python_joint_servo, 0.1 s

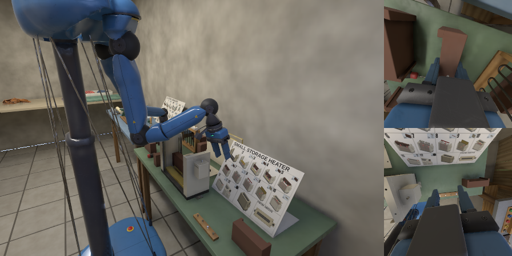R joints 34 0 120 0 -103 -43, 406 -439 307, 24 -17 -96, 13 -97 21, 47. L joints 25 18 56 0 -75 70, 486 401 80, 0 0 -100, 100 8 0, 40. Torso joints 813. Base. Camera -129 -1060 708, 49 81 -32, 86 -52 0
right.servo_j([0.599, -0.003, 2.102, -0.005, -1.798, -0.753])
right.gripper.move(0.047)
left.servo_j([0.429, 0.321, 0.985, 0.001, -1.305, 1.224])
left.gripper.move(0.040)
torso.move(0.813)
base.move(0.000, 0.000, 0.000)

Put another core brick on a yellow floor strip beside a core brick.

right.servo_j([0.605, -0.005, 2.104, -0.002, -1.797, -0.757])
left.servo_j([0.427, 0.305, 1.043, -0.004, -1.344, 1.227])
left.gripper.move(0.000)
